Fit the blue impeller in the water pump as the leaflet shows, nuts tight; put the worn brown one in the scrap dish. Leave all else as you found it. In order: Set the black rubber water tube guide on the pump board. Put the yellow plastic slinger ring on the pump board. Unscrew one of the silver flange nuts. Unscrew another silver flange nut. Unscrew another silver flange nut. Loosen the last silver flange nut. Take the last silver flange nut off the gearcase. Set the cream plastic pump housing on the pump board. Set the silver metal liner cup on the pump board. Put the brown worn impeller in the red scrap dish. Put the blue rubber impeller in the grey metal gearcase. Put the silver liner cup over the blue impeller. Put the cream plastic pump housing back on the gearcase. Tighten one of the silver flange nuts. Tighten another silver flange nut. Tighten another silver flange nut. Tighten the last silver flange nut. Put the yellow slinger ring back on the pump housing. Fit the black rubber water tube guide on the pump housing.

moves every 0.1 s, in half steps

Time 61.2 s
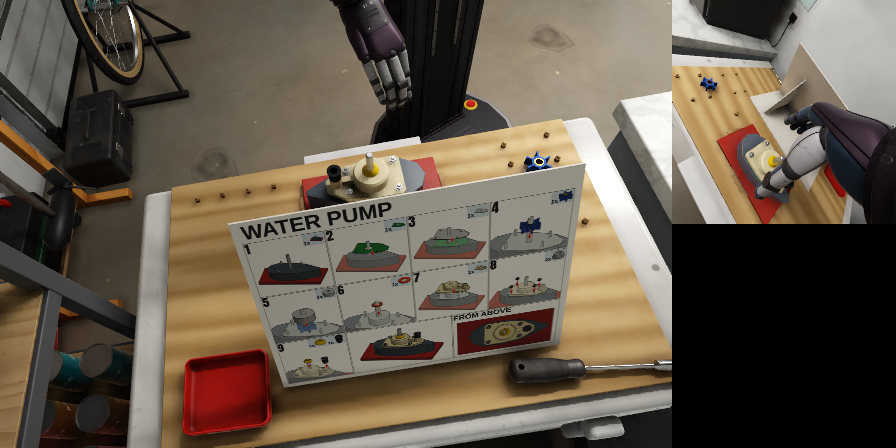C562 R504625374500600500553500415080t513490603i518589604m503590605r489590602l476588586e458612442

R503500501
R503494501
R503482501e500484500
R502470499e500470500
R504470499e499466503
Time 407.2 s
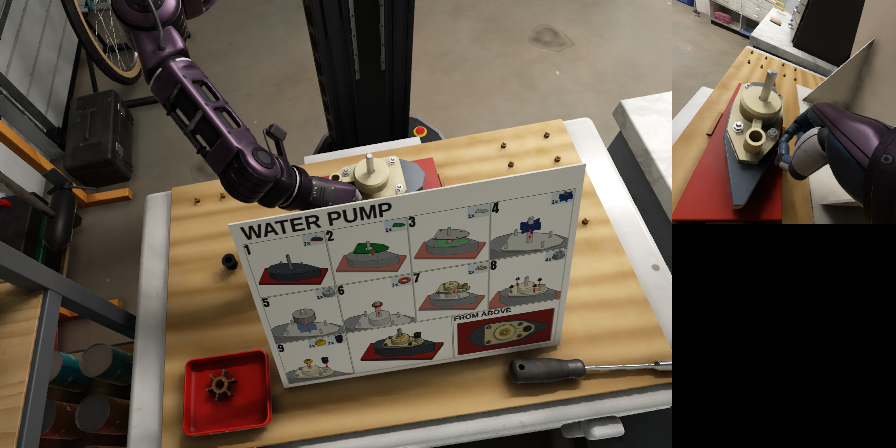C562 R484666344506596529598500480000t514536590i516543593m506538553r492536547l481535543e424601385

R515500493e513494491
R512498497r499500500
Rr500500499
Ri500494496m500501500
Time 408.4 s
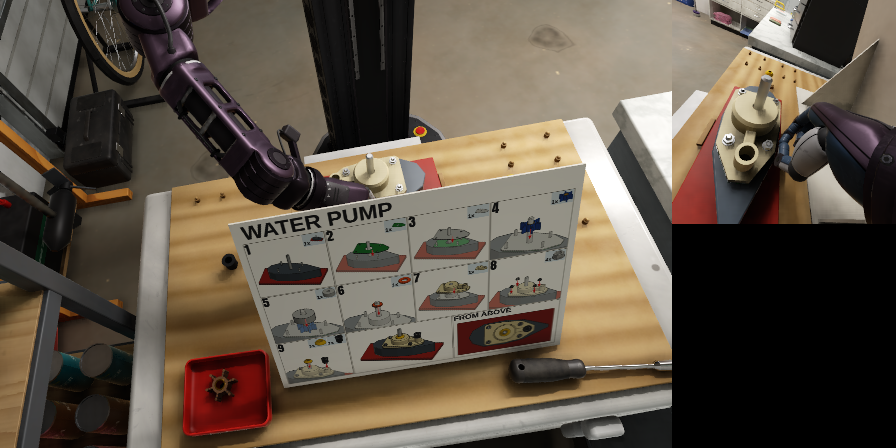C562 R490666345506596529598500480000t514535589i516543592m506537556r492535550l482534545e427600383

R476498524
R468500507
R475502488t502502499i501491495
R492502481i501491495m500500499r500500499l500501499
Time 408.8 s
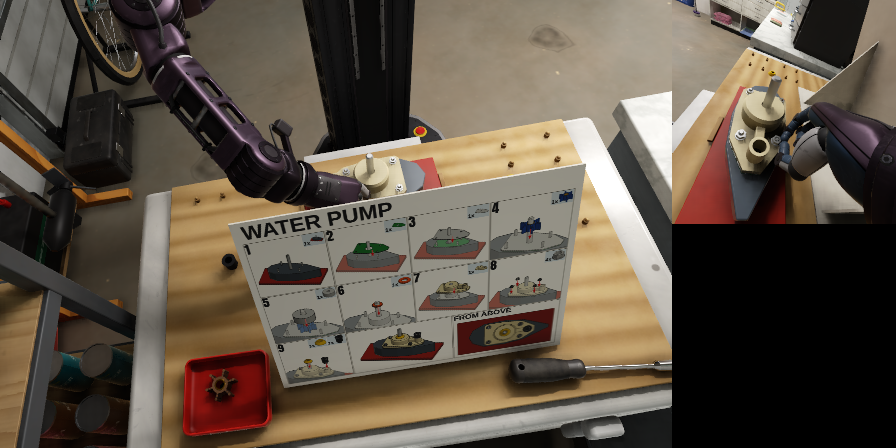C562 R486666346506596529598500480000t514536589i517546593m506537557r492535551l482534546e424600385

R521500482t501503499i501492496m500500498r500500498l500501498
R534500499
R526500522t501505499i500494497m500500498r500501498l500501498
R501498532m500501498e481488512
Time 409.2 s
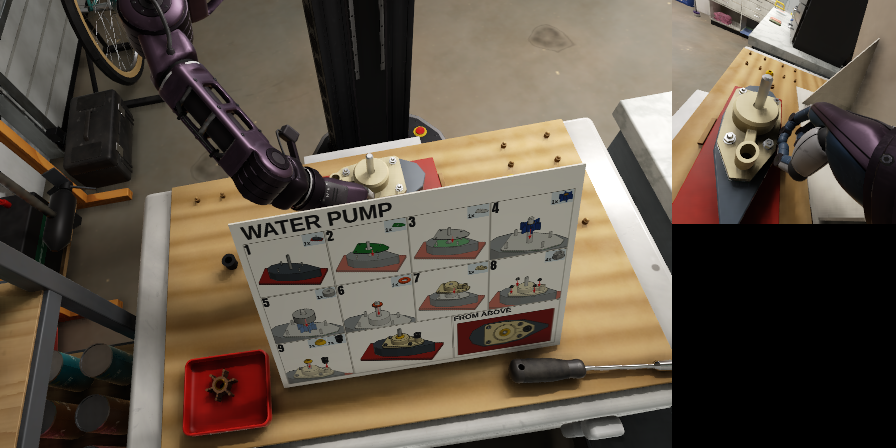C562 R489666345506596529598500480000t514535590i518543592m506537555r492535549l482535544e426600383

R476498524t501505498r500501498
R468498507i499493496
R471500488
R486502481i499487493
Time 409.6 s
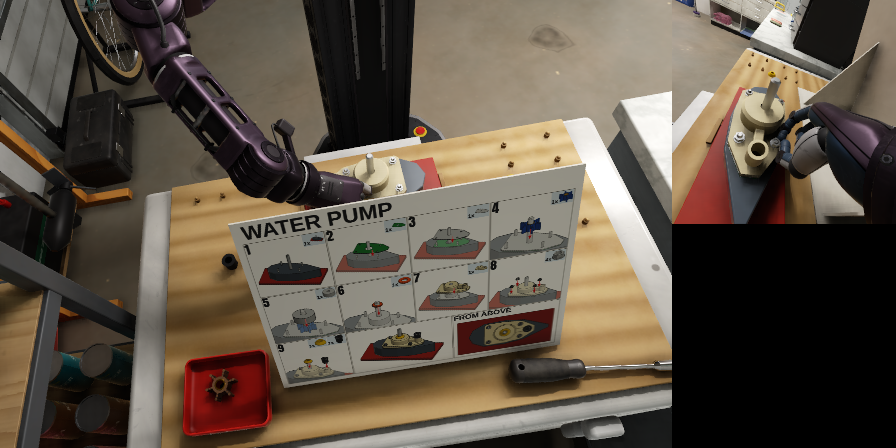C562 R487665346506596529598499480000t515539588i521549596m506538553r492536547l481535543e424599385

R510504481
R526502500i498491494
R526500522i501492494
R505498532
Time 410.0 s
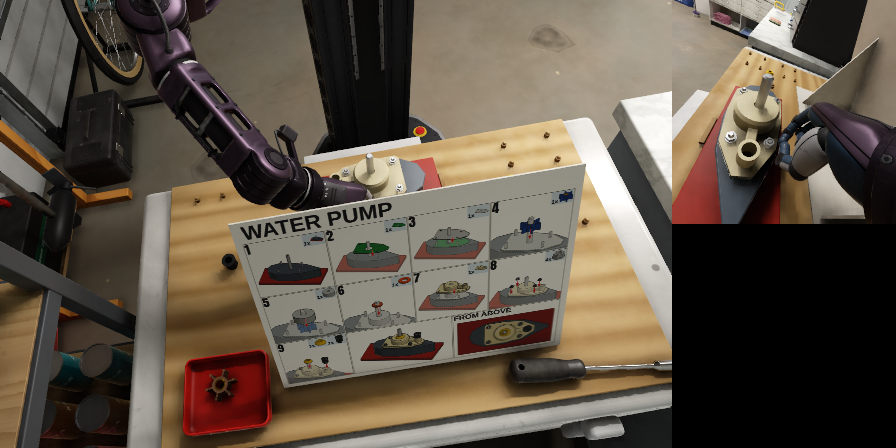C562 R489666345506596529598500480000t513536589i517544594m506538553r492536547l481535543e426600383

R478498524
R468500505
R471502488i500490494
R488502481t501501500m500499500r499500501
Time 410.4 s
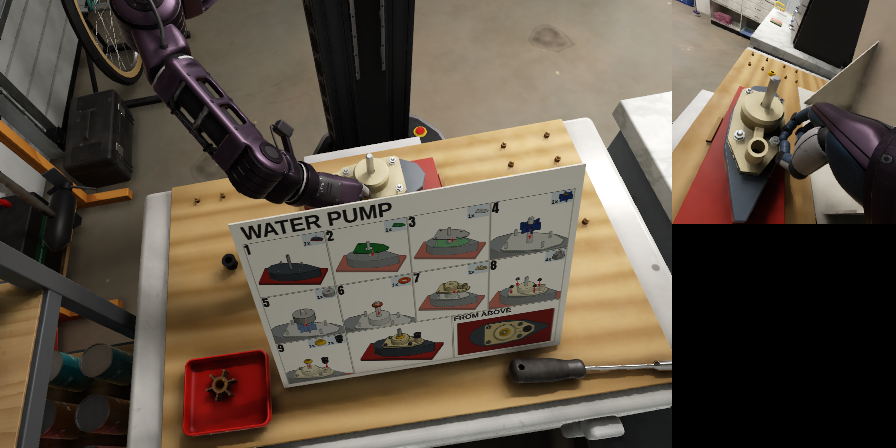C562 R486666345506596529598500480000t514538589i517545593m506538553r492536547l481535543e424600385

R519500484i500492495m500499501l501499501
R536500499t502504498
R528500522m500501500l501500500e502490498
R501498530m500501499r500500499l500500499
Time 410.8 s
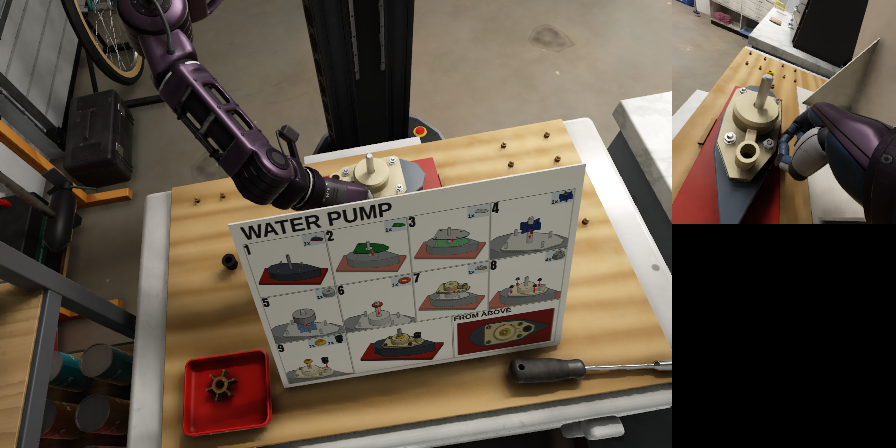C562 R489666345506596529598500480000t513535590i516543592m506537554r491536548l482535544e427600383

R476496524
R468500507t502502499i501496497l500500499
R473502488i502492496m500499502r500500501l500500501
R492502481t502502500i502490495
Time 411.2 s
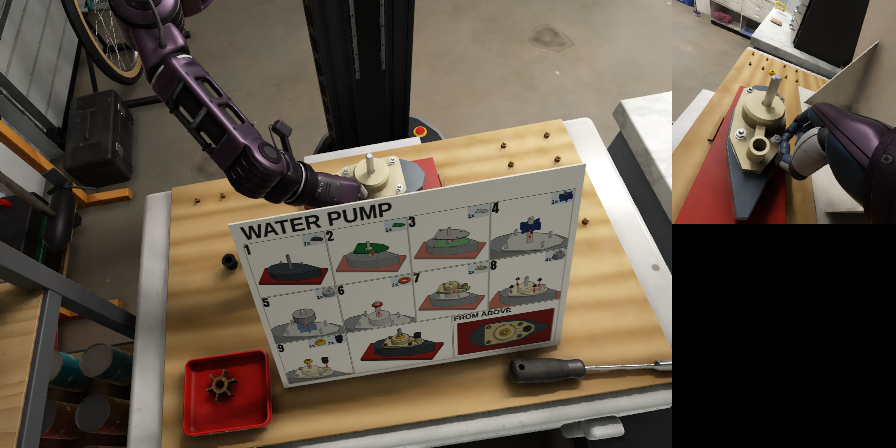C562 R485666346506596529598500480000t514536589i517544593m506538553r491536547l482535543e424599385

R523500482t502504499i501493496m500499501
R536500499t501505498m500500499
R526500522r500500499l500500499
R499498530
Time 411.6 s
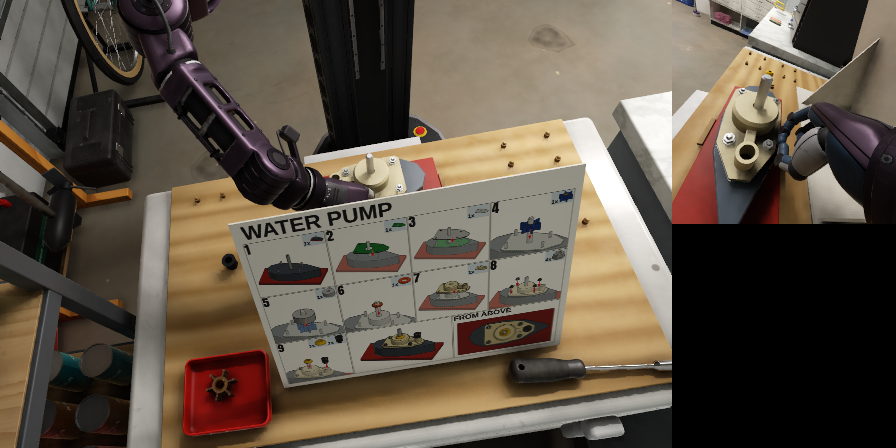C562 R490666345506596529598500480000t514535590i519542592m506537554r491536548l481535544e427600383

R474498524
R468498507t502502499i498495497r500501499
R471500488t503502499i498491495m500500501r500500501l501500501
R486504479i498487493l501500500
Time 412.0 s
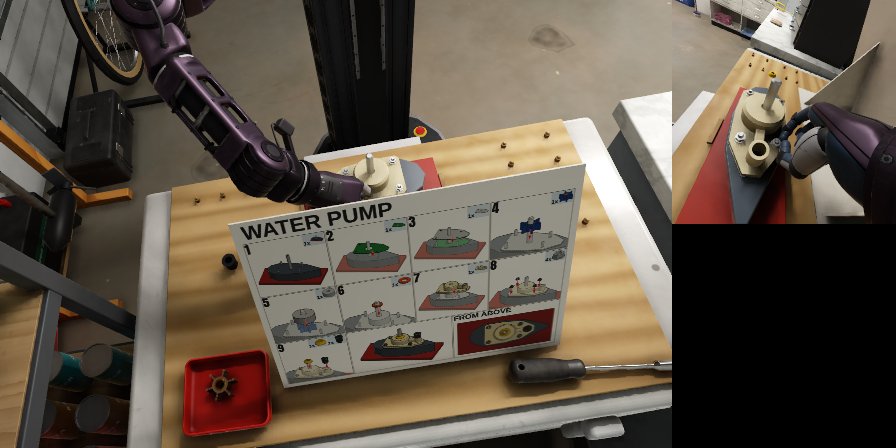C562 R486665346506596528598500480000t514538589i516546594m506537553r491536547l481535543e424600385

R516504481i501491494m500501500r500500501
R536500499r500500499e521496484
R528498522m500500499e500488498
R503496532
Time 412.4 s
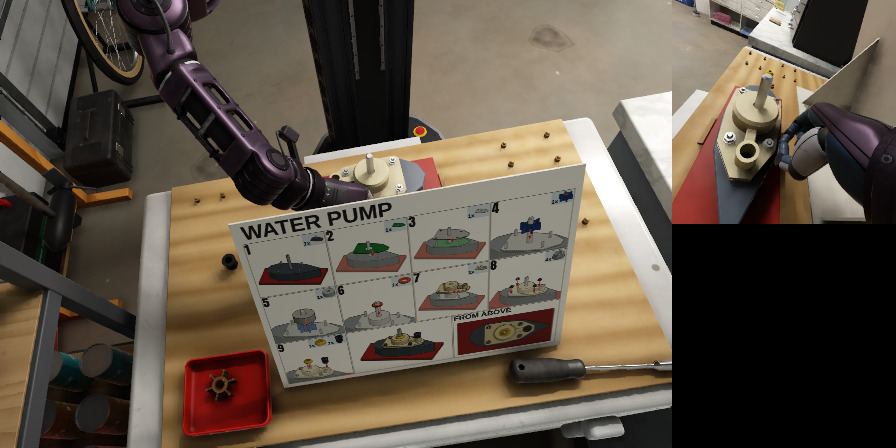C562 R489666345506596529598500480000t514536590i516543592m506538553r491536547l482535543e427599383

R474498524
R466500507t502504498
R473502488i502490495
R492502481i502491495
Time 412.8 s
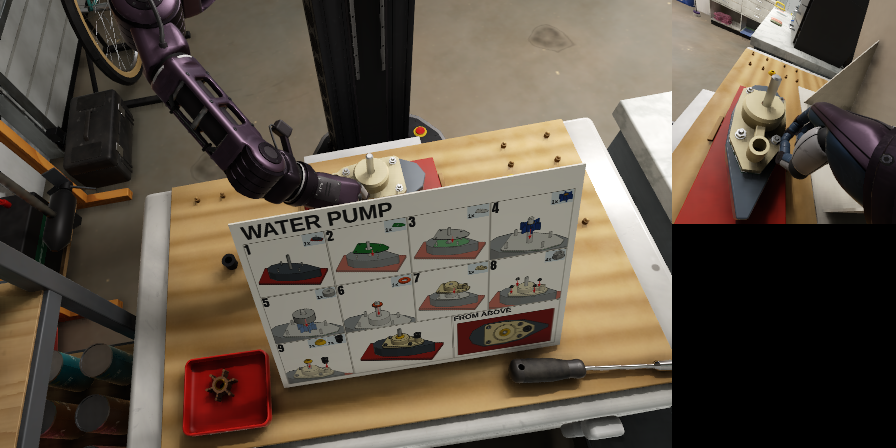C562 R485666346506596529598500480000t514537589i516544592m506538553r491536547l482535543e424599385

R523500482
R536500499i501494496
R526500522
R501498530
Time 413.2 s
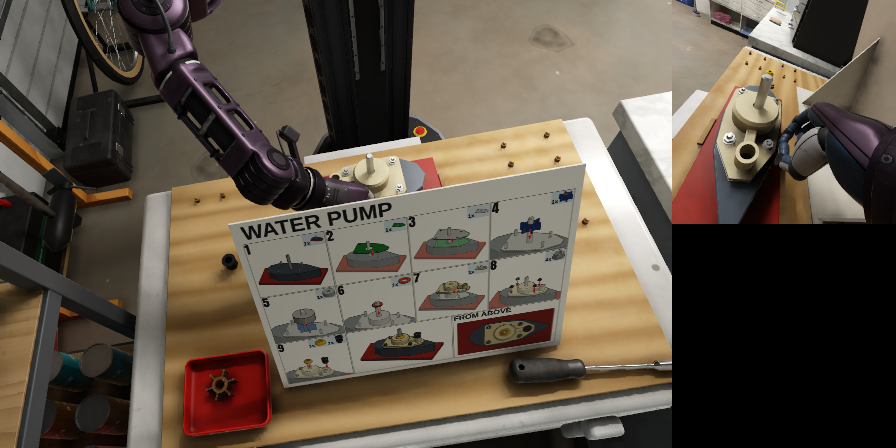C562 R489666345506596529598500480000t514536590i516543592m506538553r491536547l482535543e427600383

R474498524
R468498507
R475500488t503502499i501492496
R492502481t502502499i502492496m500500501
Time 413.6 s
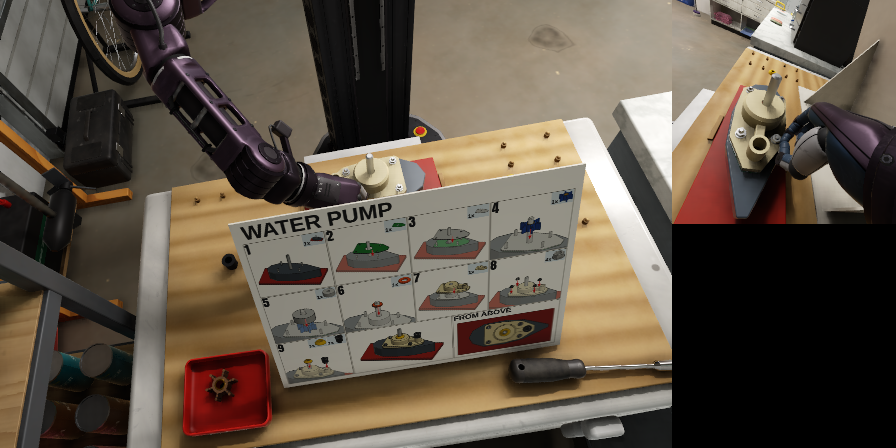C562 R485666346506596529598500480000t514536590i517543592m506538553r491536547l482535543e424600385

R523498482
R536500499t501503498i498498498r500500501l500500501e521492486
R526500522i498497498m500500501e500488500
R501498530t502504498i499495497e481490512
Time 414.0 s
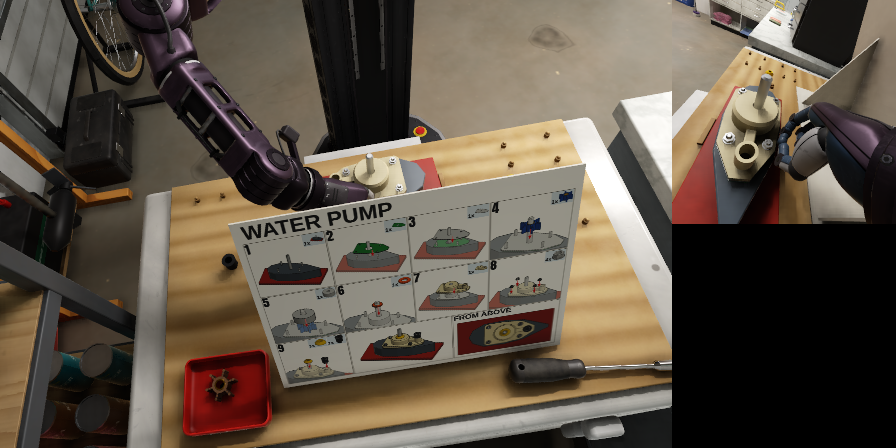C562 R489666345506596529598500480000t513535590i517542592m506538554r492536548l482535543e427599383

R474498524m500500499
R468498507r500500499l500500499
R471500490i499492495
R489502483m500500501l501500500
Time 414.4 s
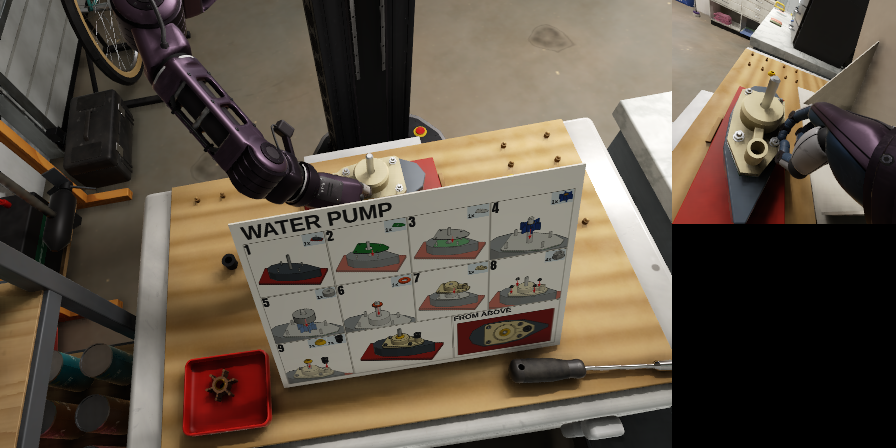C562 R487665345506596528598500480000t515539589i520548595m506538553r492536548l481535543e424599385

R513504483i497488493r500500501
R530500497i497492495r500500501
R526500520t501504498m500500499r500501500
R503498532i498495496
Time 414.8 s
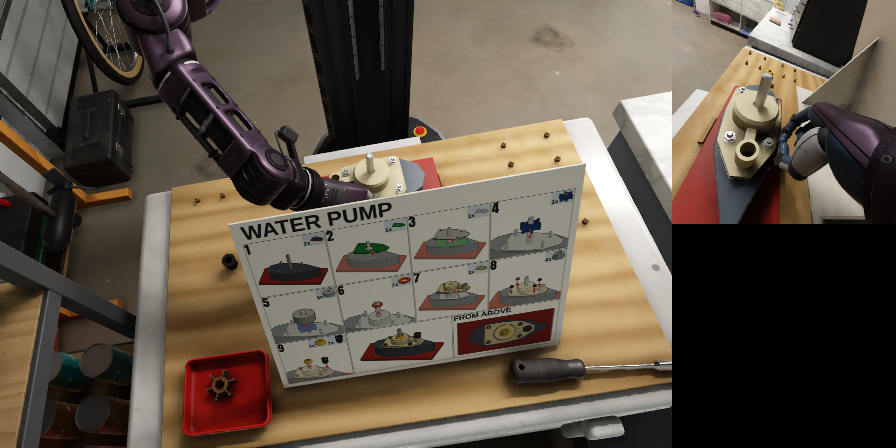C562 R489666345506596529598500480000t514535590i517543592m506538554r492536548l482535544e427600383

R476498526l500500499
R468498507t502502499i501496497r500500499
R475500488t504503499i502492496m500500501r500499500l500500501
R486502479t502502499i502491496l500500501
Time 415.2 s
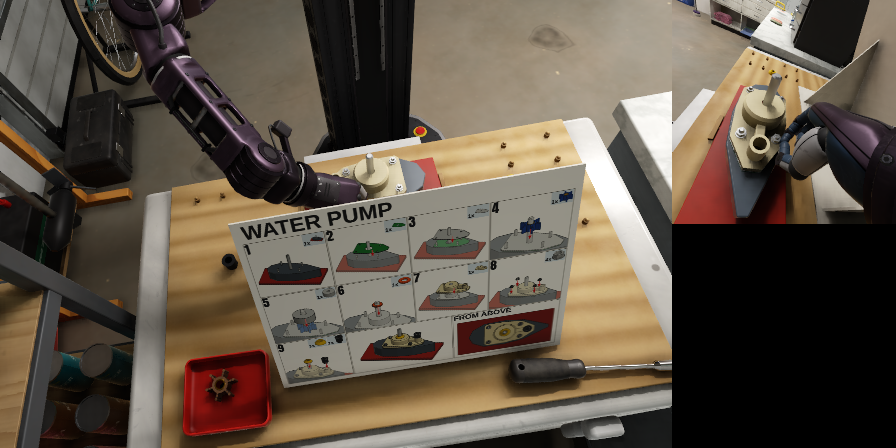C562 R485666346506596529598500480000t514536590i516544592m506537553r492536547l482535543e424600385

R504500480t502504498i501493496
R513500489m500500499l500500499
R512498495r500501499
hold
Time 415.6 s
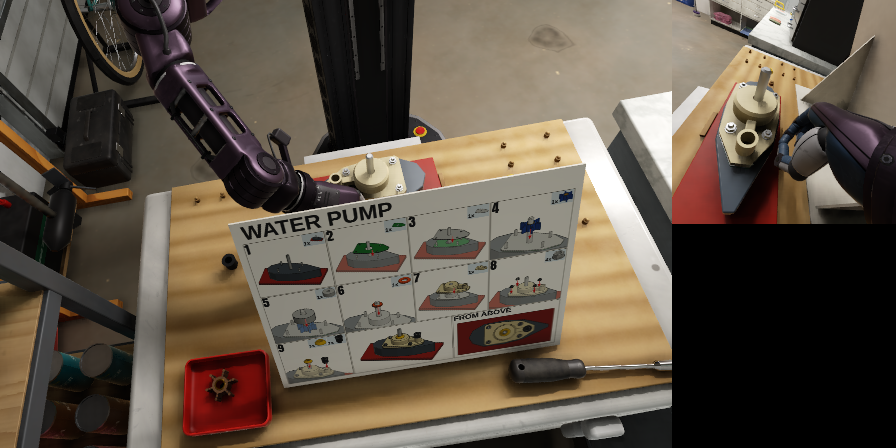C562 R486666343506596529598500480000t514535590i516542592m506537553r492536548l482535543e426600383

Rl500501500
Rt501503499i501497498
Rt501502499i501498498m500500501r500499501l500500501
Rm500500503r500499502l501499502
R504500504t501501499r500499503
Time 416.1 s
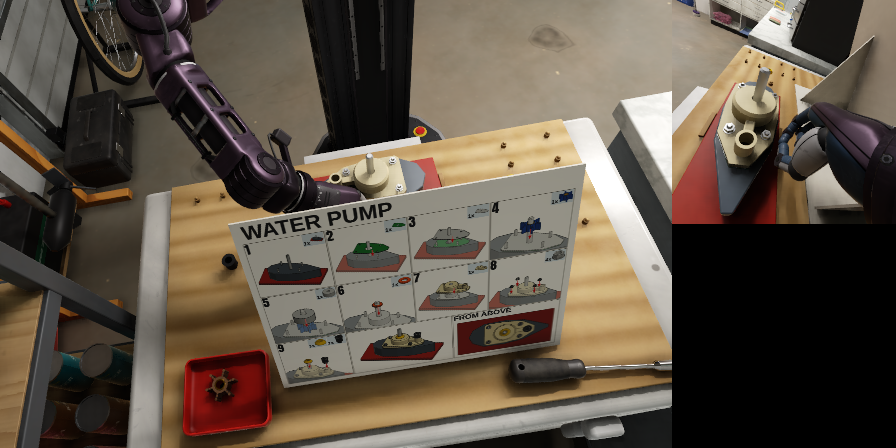C562 R486666342506596529598500480000t514535590i517543592m506537555r492535549l482534544e426600383

R514500505m500500503l501499502
R523500508e509492493
R520498520i500498498
R509498531
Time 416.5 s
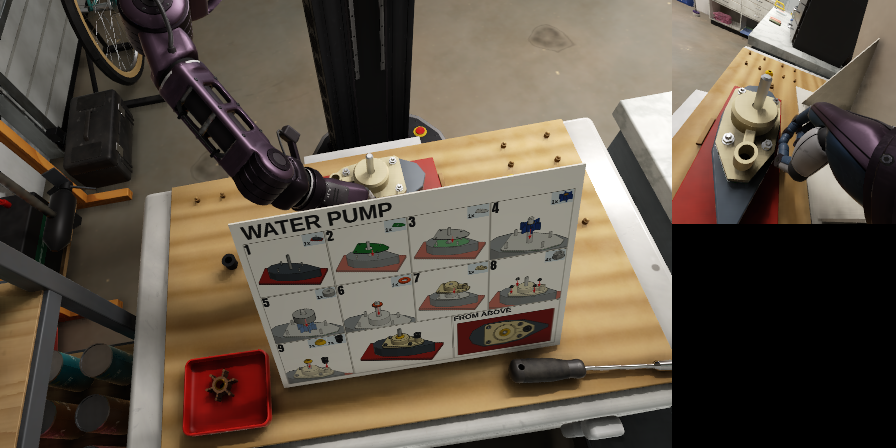C562 R489666345506596529598500480000t514535590i517543592m506537557r492535550l482534546e427599383

R487500531
R469498517
R470498497
R481500484t502502499i501491496
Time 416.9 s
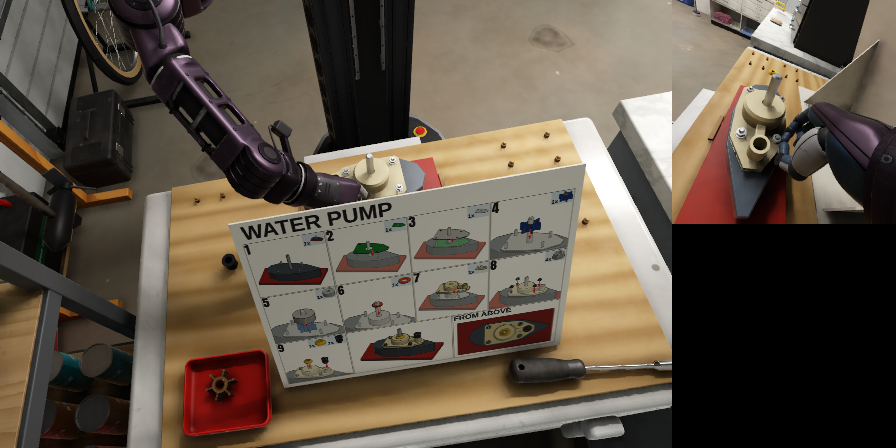C562 R485666346506596529598500480000t514536589i516545592m506537557r492535550l482534546e424599385

R508502481t501503499i501491496m500500499r500500499l500500499
R533500489i501494497m500500498r500500498l500501499
R533500509m500500498l500501498
R514498527t501505498m500500498r500501498
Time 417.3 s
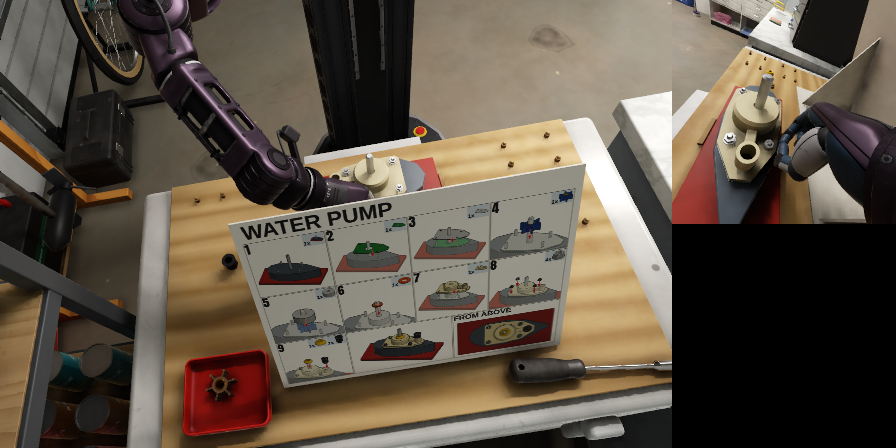C562 R489666345506596529598500480000t514535590i516543592m506537555r492535549l482535544e427600383

R486498529i501494497m500500498
R469498517l500500499
R470500497i501492496r499500499
R481502484i502491495
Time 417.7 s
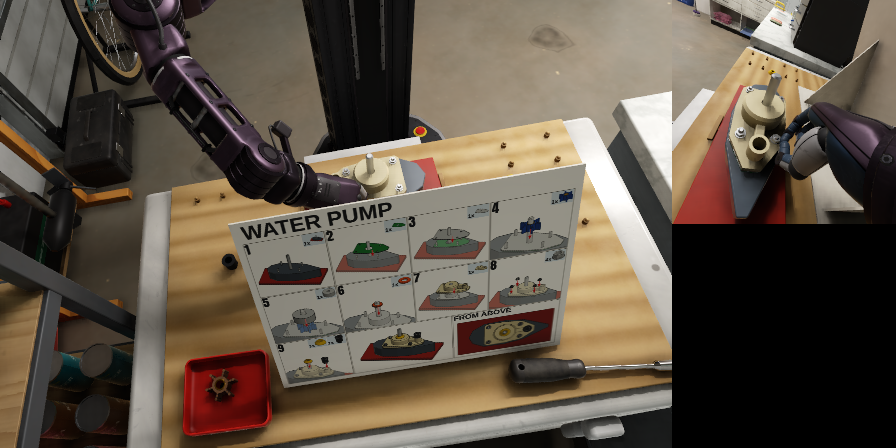C562 R485666346506596529598500480000t514536590i517543592m506537553r492536547l482535543e424600385

R506502481i501492496e523496484
R533500489i499495496e528494480
R533500509
R515500529
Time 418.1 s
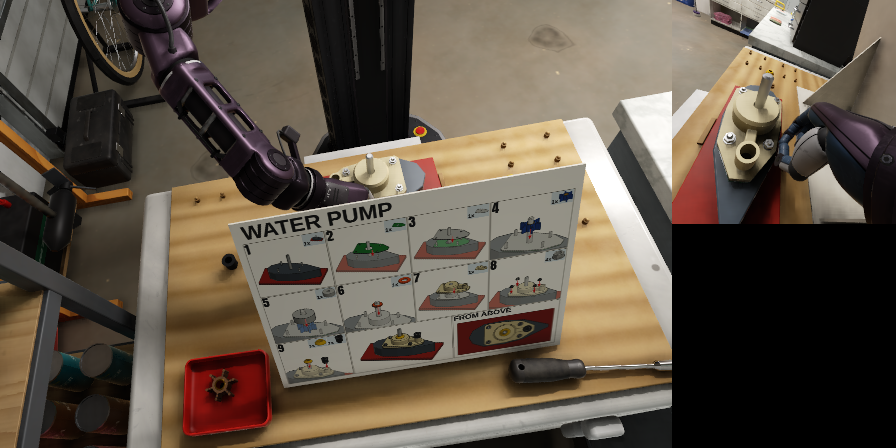C562 R489666344506596529598500480000t513535590i516543592m506537553r491536547l482535543e427599383

R486496529
R472498524
R471498511t501501500i501494497
R482500496m500500502r500500502l501500502
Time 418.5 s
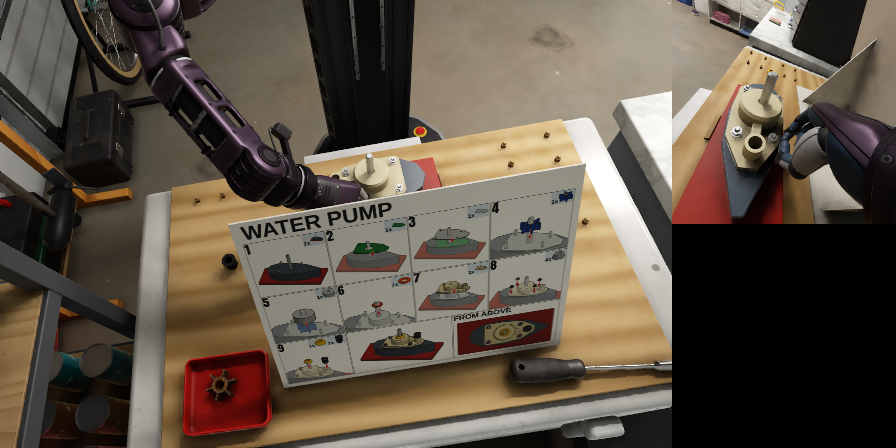C562 R486666345506596528598500480000t514537589i515547594m506537553r491536547l482535543e424599385

R507502489t501502499i502489494
R531500489t500501500i501494497
R533502507t501502499m500500502r500499501l500499501
R514500527r500499501
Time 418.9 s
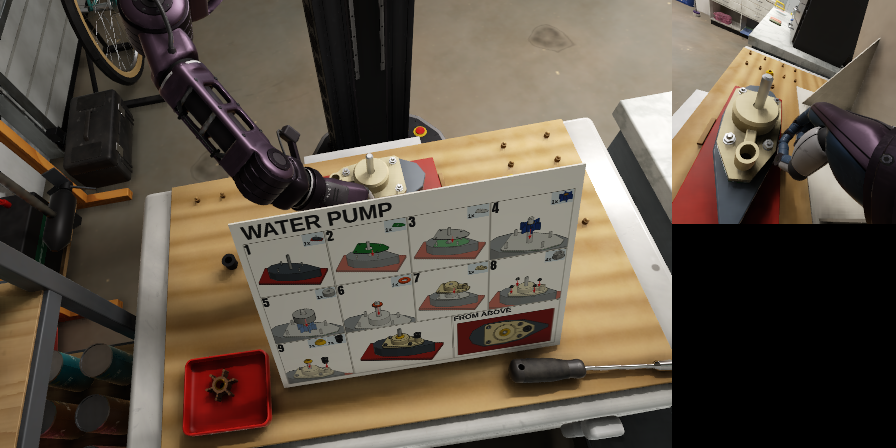C562 R489666345506596529598500480000t514535590i516544593m506537556r491535549l482534545e427600383

R486498529i501496497l500499501
R470498523r500500501
R469500509
R481500494t500502499i502489494
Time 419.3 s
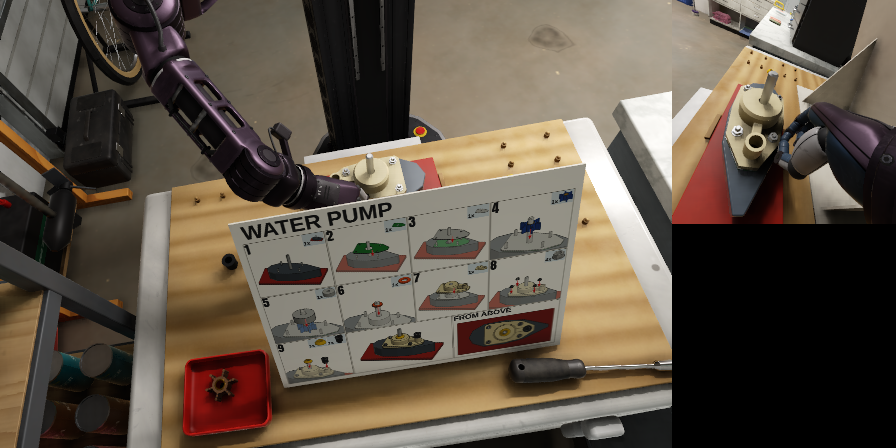C562 R485666345506596528598500480000t515537589i515547594m506537556r491535550l482533546e424599385

R509500489t500503499i502488494m500500499r500500498l500501499e523498484
R533500489t500501500i501494497m500500498l501501498
R533500507m500500499r500500499l500501499
R514502527500500502500t500501499i501496497m499500501
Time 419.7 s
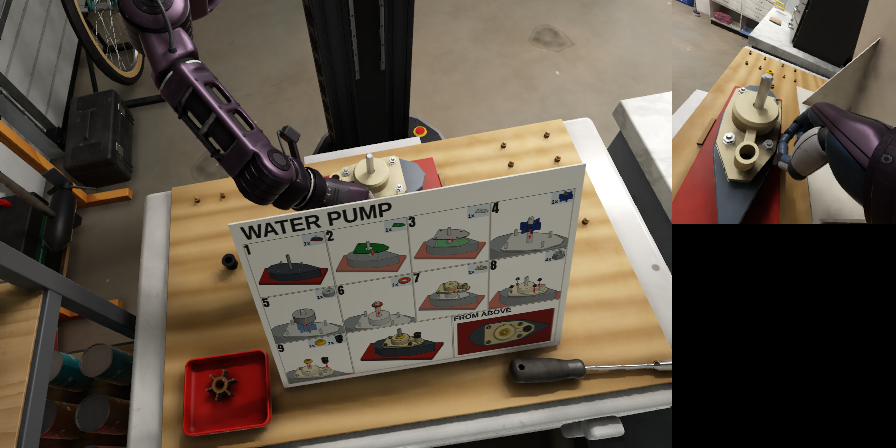C562 R489666345506596529598500480000t515535590i516544593m506537555r491535549l482534544e427599383

R484498529i501497497r500500501l500500501
R470498523i501496497r500500501
R471500509t500502499i501493496m500500501r500500501l501499501
R481500494t500503498i502489494m500500499r500500499l501500500
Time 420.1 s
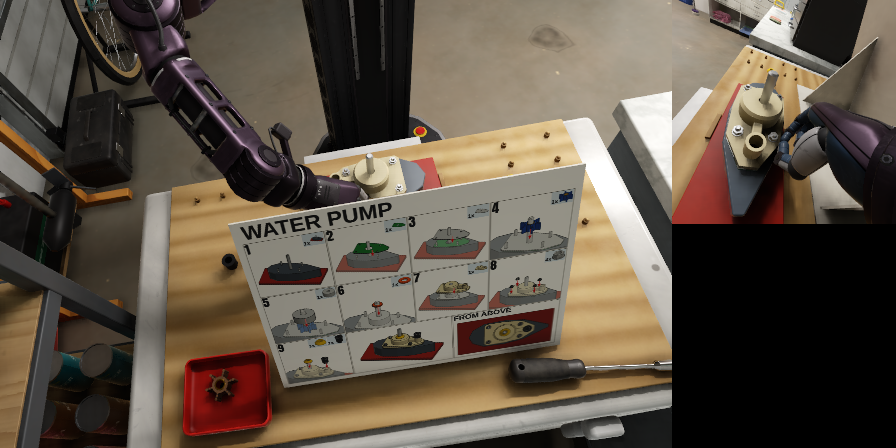C562 R485666345506596529598500480000t515537589i515547593m505537556r491535550l482534545e424599385

R509500489m500500498r500501498l500500499
R531500489t500501500i501495498l500501498
R533500507t500501500i501497498r500500499l500500499
R514498525m500500501r500499501l501500501
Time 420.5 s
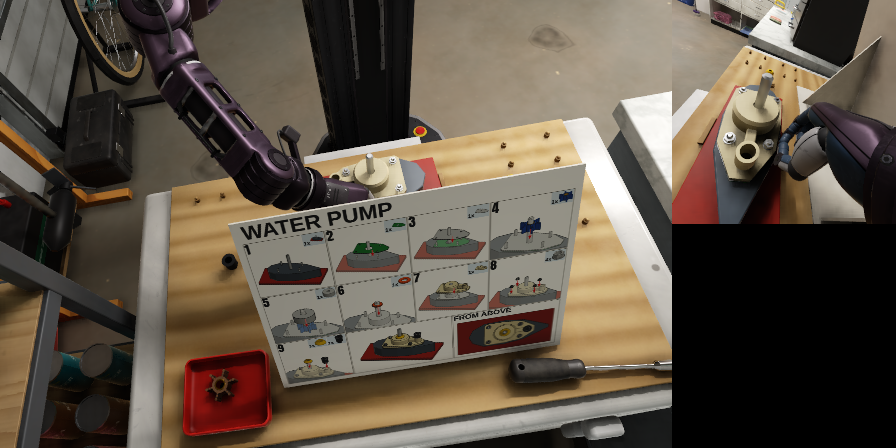C562 R489666345505596529598501480000t515535590i516544592m505537555r491536548l482534544e427600383

R486498529m500500502r500499502
R472498523
R471500509t500502499i501493496l500500501
R481500494t501503499i502488495m500500499r500500499l500500499e507500493
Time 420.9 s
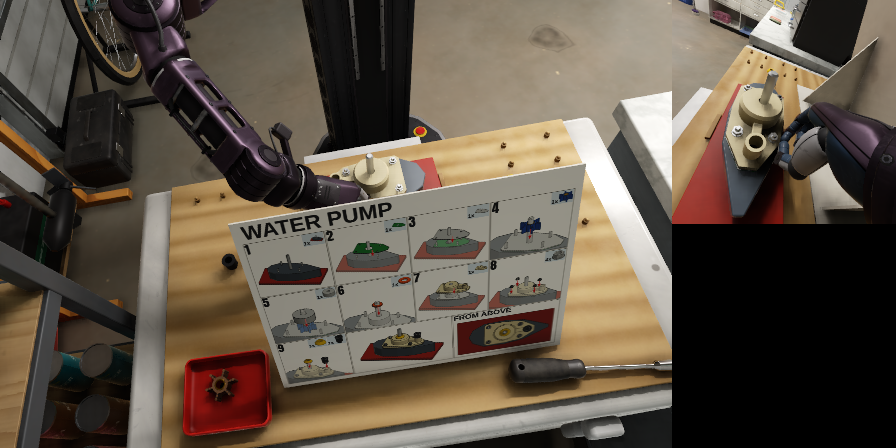C562 R485666345506596529598500480000t515537589i515547593m505537556r492535550l482534545e424599385

R507500489m500500498r500501498
R533498489t500501500i501495498m500500498
R533500507t500501499i501497498m500500499
R514500527t500501499m500500501r500500501l500500501
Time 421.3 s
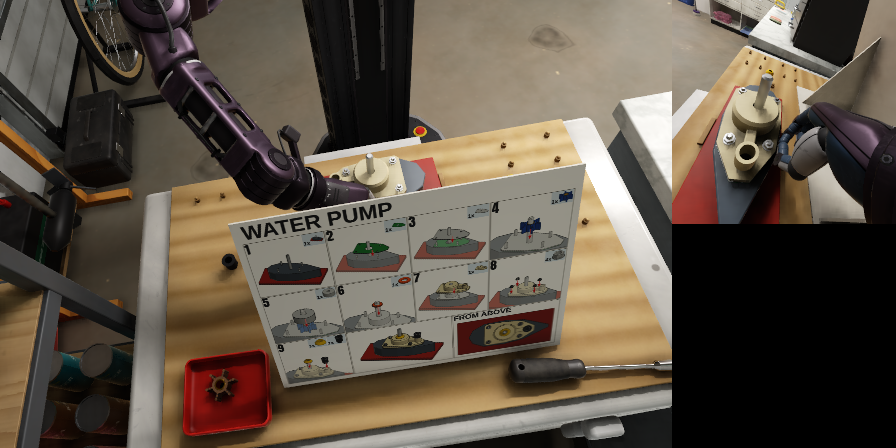C562 R489666345505596529598501480000t515535590i516544592m505537554r492536548l482534544e428599383

R484498529m500500502r500499502
R469498517t500501499i500498498
R470502497t502501500i500496498m500500502l500500501
R480504482t502502499i501489494m500500499r500500499l501500500
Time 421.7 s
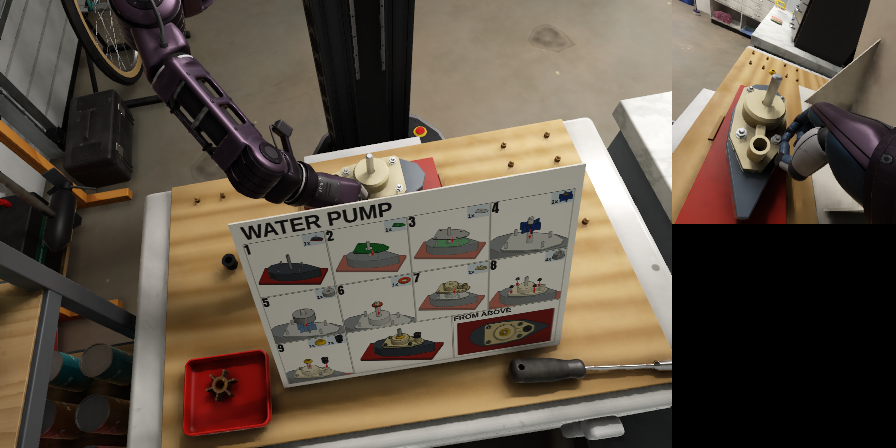C562 R485666346505596529598501480000t514536589i516545592m505537557r492535550l482534545e424599385

R506502479t501503499i502491496m500500498r500501498l500500499
R533498489l500501498
R533500511m500500498r500501498
R517498529m500501498e490488505
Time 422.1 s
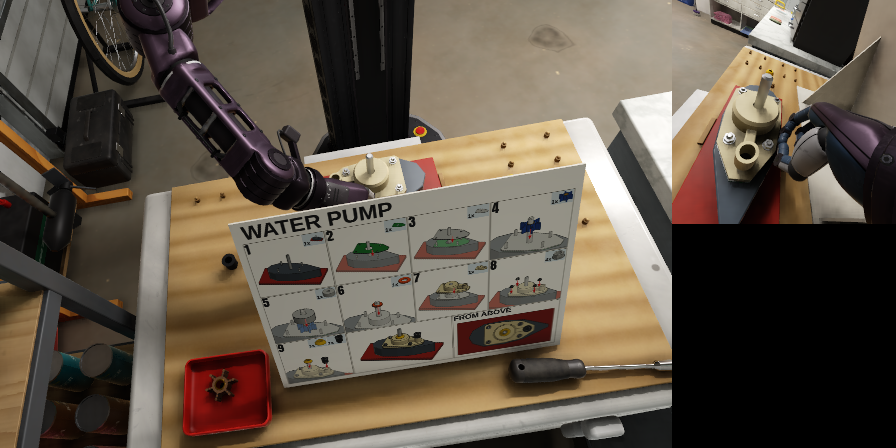C562 R489666345505596529598501480000t514535590i518542592m505537554r492536548l482535544e427600383

R486498529t501505498i499495497r500501499l500500499
R469498517
R470502497i500492496
R476504482
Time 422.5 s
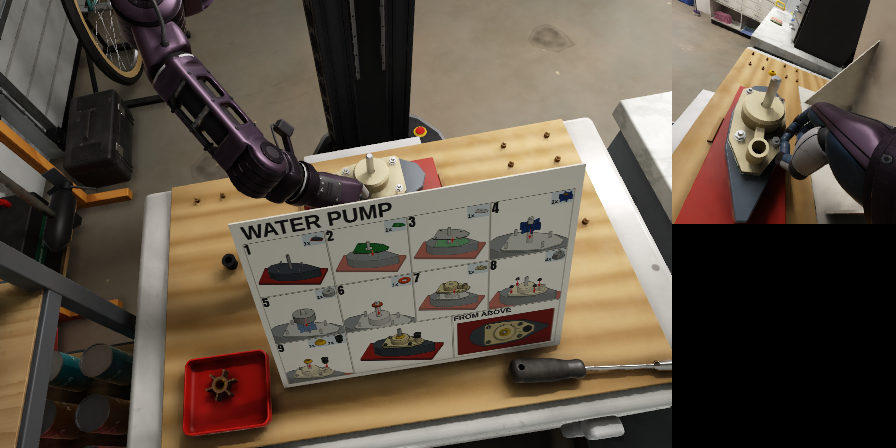C562 R486666346505596529598501480000t514536590i516544592m505538553r492536547l481535543e424598385

R502504480i502491496
R531500489i501494496
R535498511
R517498529r500500499
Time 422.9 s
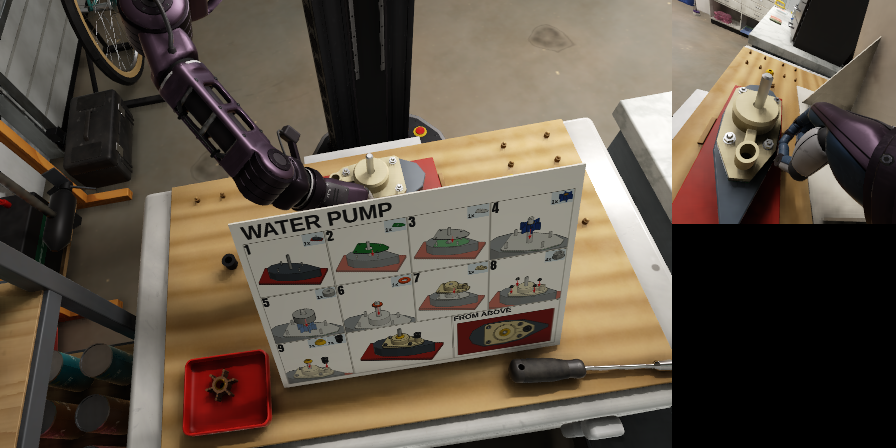C562 R489666345505596529598501480000t514535590i516542592m505538553r492536547l481535543e427599383

R486498529
R467500517
R470500497t503502499i501494497
R479502484t503502499i502491496m500499501r500499501l501500501
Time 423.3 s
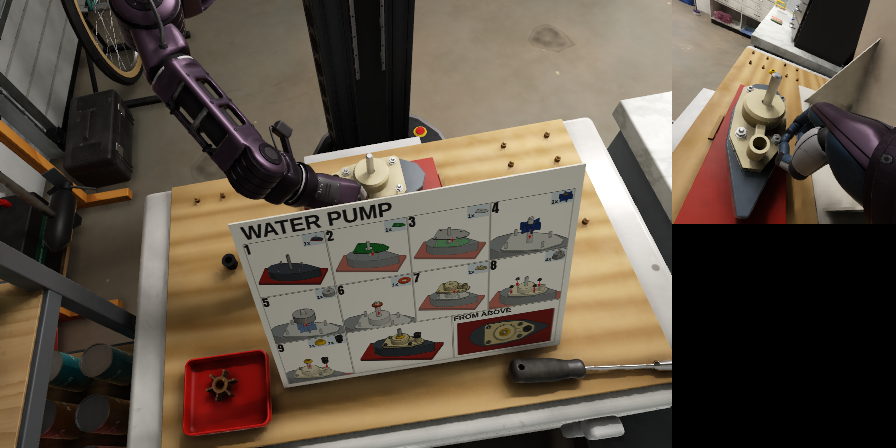C562 R485666346505596529598501480000t514536590i516543592m505538553r492536547l481535543e424599385

R494500480t502503498i502493496
R511500483m500500501r500500501
R513500491m500501500l500500499
R510498497i499495497r499501499l500500499
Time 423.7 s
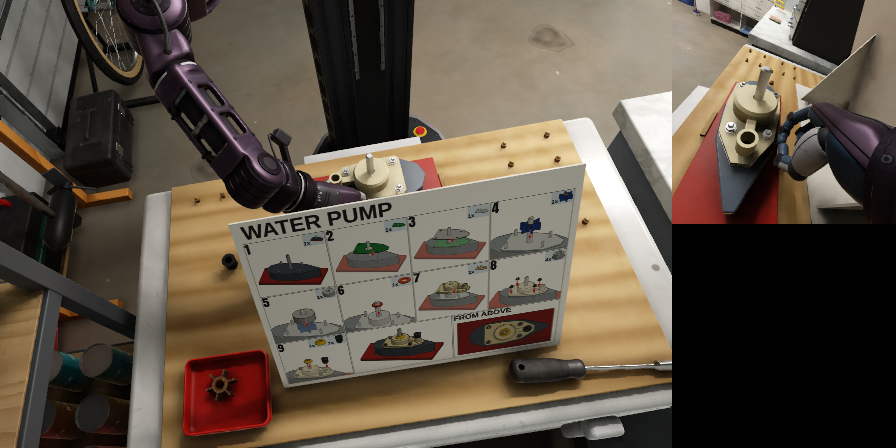C562 R486666343505596529598501480000t514535590i519542592m505538553r492536548l482535543e426600383

Rm500500499
hold
Rt501503499i499497498
Rt501502499i499498498m500500501r500499501l500500501
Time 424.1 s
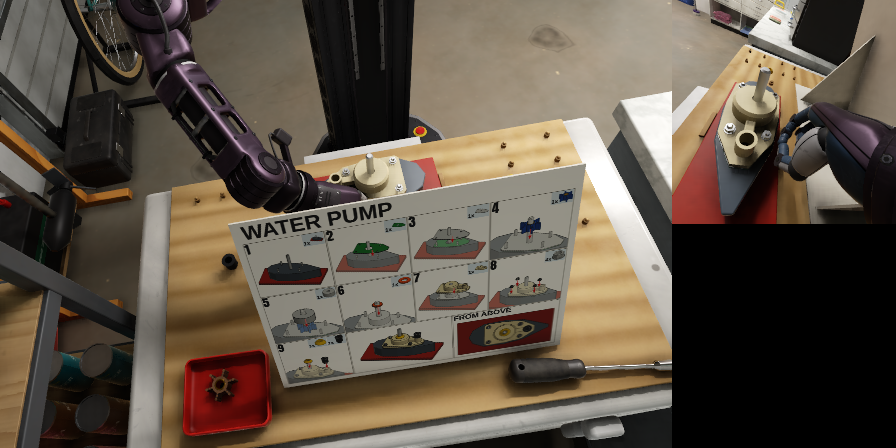C562 R486666343505596529598500480000t514535590i517542592m505538553r491536547l482535543e427600383

Rm500499503r500499502l501499502
R510500501500498502500i500498498r500499503l501499503
R526500502501498508500m500499503e523486484
R533500511501498510500t501501499m500500502
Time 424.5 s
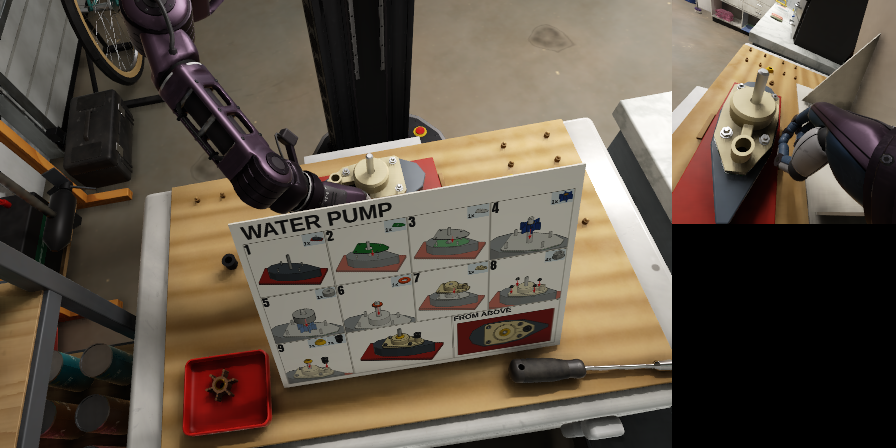C562 R489666343502596529598503481000t514535590i517543592m505537556r491535550l482534545e429599382

R524498528
R505498534
R488498527
R481500514i500498499r500499501
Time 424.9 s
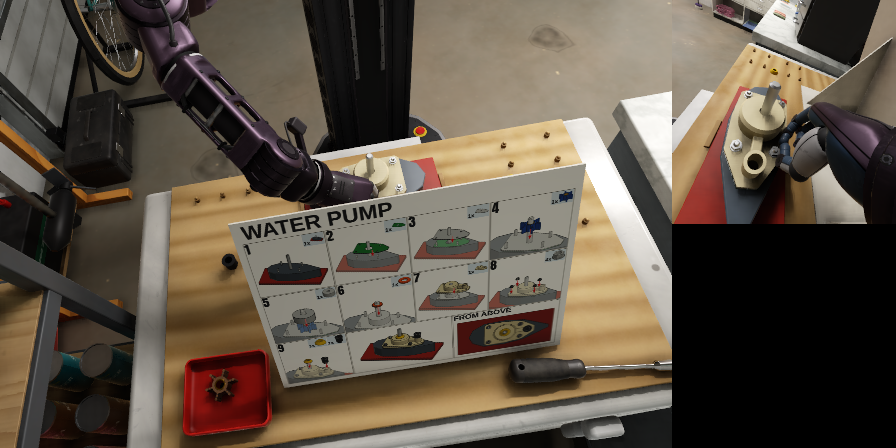C562 R490666347501596529598505481000t512536589i517543591m505537557r491535550l482534546e428597383

R479502512t502503499i500496498r500499500
R477504512i501495497m500500498r500500499l500501499
R475504512r500501498l500500498
R474504504i500491495m500500498
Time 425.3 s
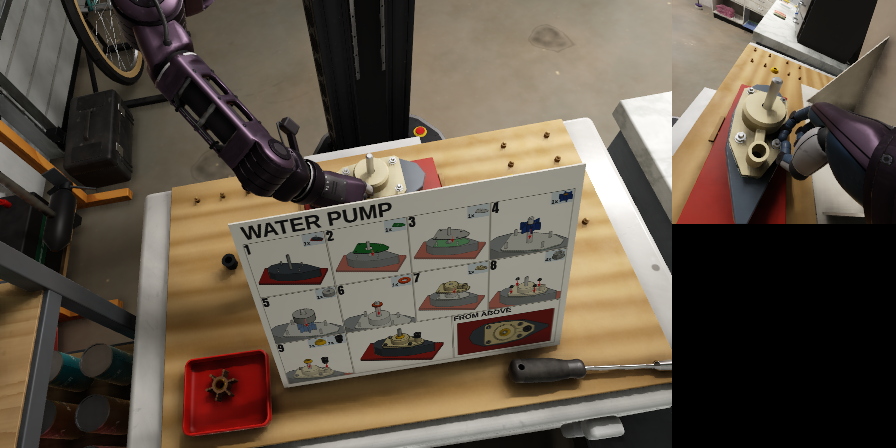C562 R487666347501596529598505481000t513538588i520548593m505537555r491535549l482534544e425597384

R473504490t502501500m500500498r500501498l500501498
R493506485r500501498l500501499
R529506488m500501498l500501499
R542506500i492486492
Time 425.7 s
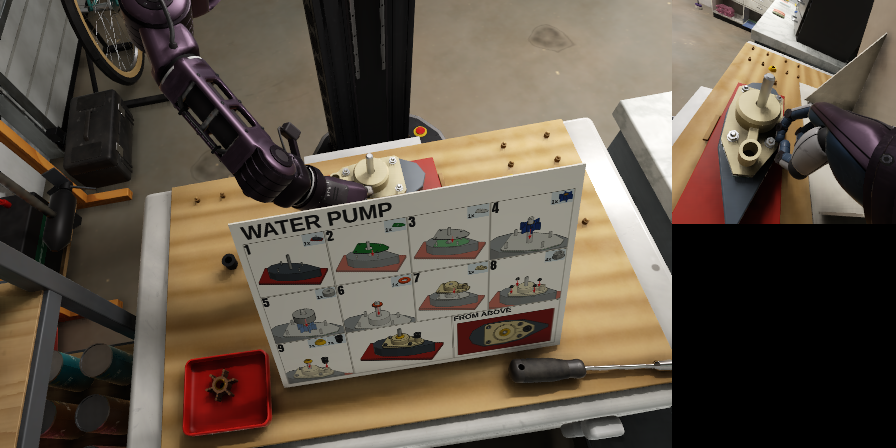C562 R489666344501596530598505481000t514537589i521543592m505537553r491536547l482535543e428598382

R528502520500498500500t501502500i495493496
R505498530e485490507
R488496523
R483500512t503501499i500498498
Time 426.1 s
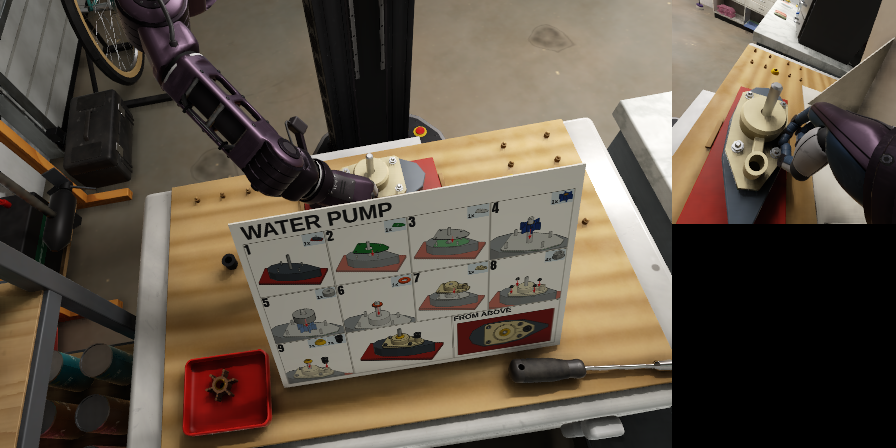C562 R490666347501596529598505482000t511537590i517542591m505538553r491536547l482535543e428597383

R479502508m500499502r500499501l501499501
R476502506t504502498i500496497
R474502504t504501500i501494498
R478502496t503502499i501491496
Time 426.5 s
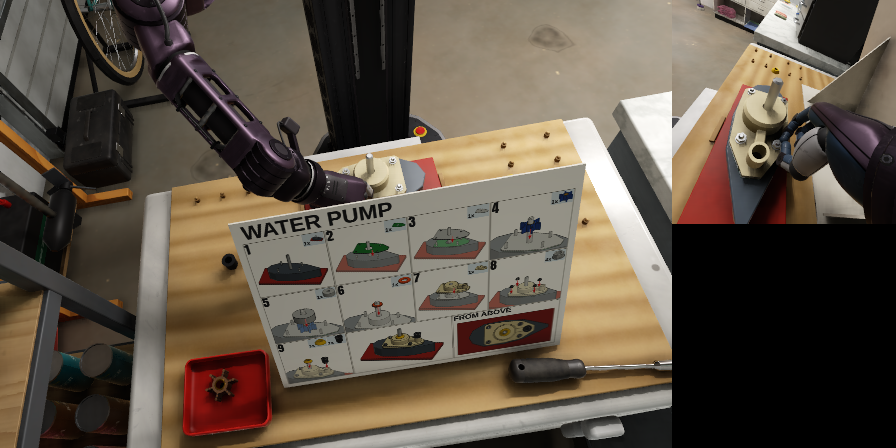C562 R487665346501596529598505482000t513538588i519548594m505537555r492535548l482534544e426597384

R480504482i501489495m500501499r500501499l500501500
R496506478t501502499
R523506482t501502500i499491495l500501499
R542500500m500500499
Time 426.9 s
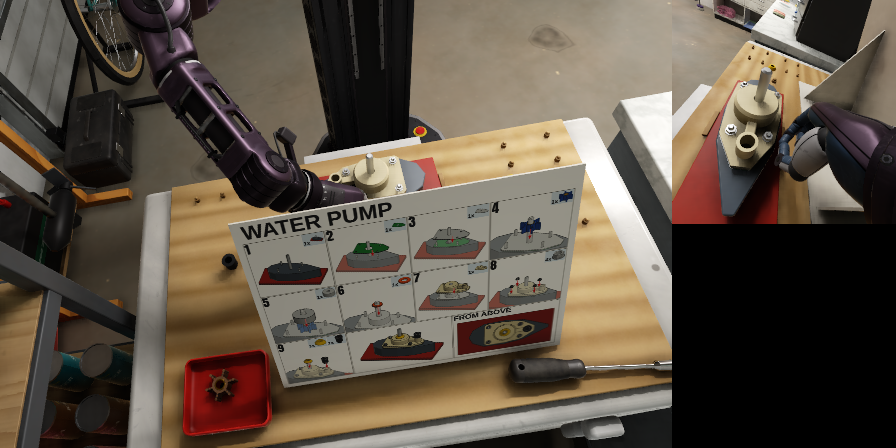C562 R488666343501595530598505482000t513535589i516543592m505538554r492536548l482535543e429599382

R532498523r500500499
R509498533
R488498525
R482498524t501502500i501495497e483494510
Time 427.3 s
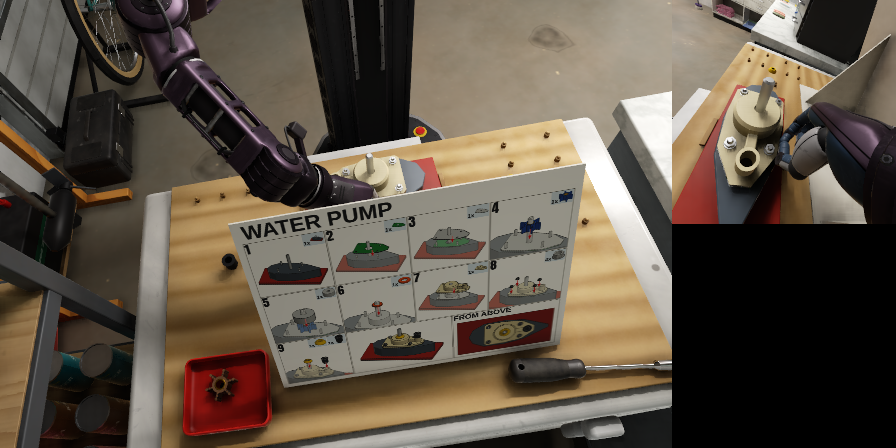C562 R490666345501596529598505481000t514537589i515546593m505538553r492536547l482535543e428598382

R478498524t501500500i501494497m500500501r500500501l500499501
R476500524t501500500m500500503r500499502l500499502
R474504522t501502499i503488494
R475504514i503486492m500500501
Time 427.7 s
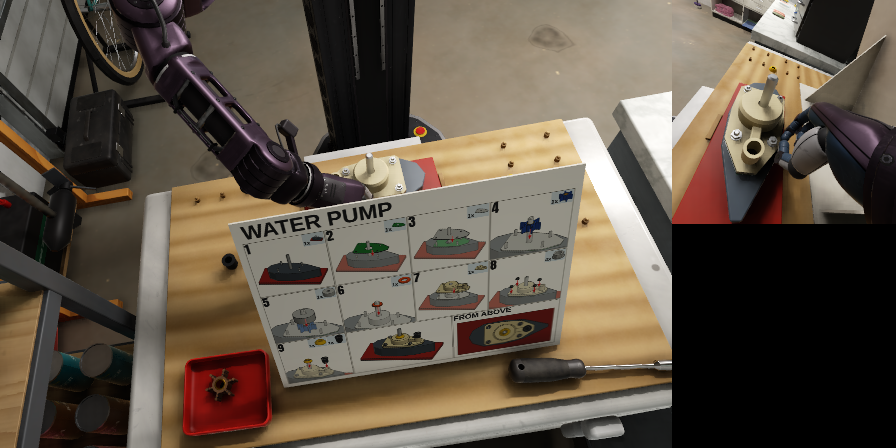C562 R486666345501596528598504480000t515538589i517552596m505538555r492535549l482534544e425597384

R478504500i503485492m500500498r500501499l500501499
R499502494t500501499
R542500492t500499500i499493496r500501498
R556500499i497496497m500500501r500499500l501500501
